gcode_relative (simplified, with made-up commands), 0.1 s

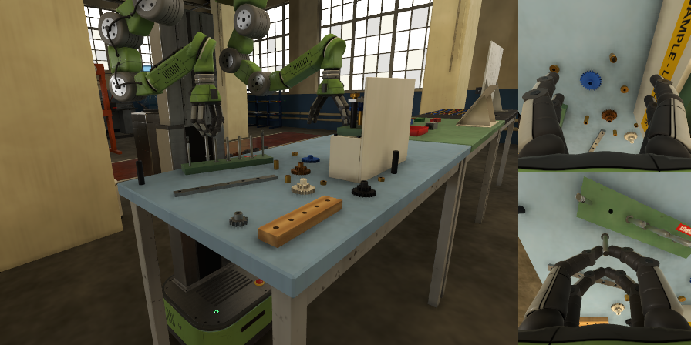R 205 -140 1000, 2 -1 -100, 0 100 -1, 4, tips 19 -8 147, 18 12 146, -18 5 145, -18 -5 145. L 405 261 1009, 0 0 -100, 100 0 0, 126, tips 18 74 147, 18 -74 147, -18 -74 147, -18 74 147. Base. Camera 965 -683 1118, -68 68 -27, 72 70 -3

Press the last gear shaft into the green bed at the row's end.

T1 G91 G1 X-11.8 Y5.4 Z-2.5 A0.0 B0.0 C0.0 S0.0
T2 G91 G1 X-0.2 Y-0.4 Z0.2
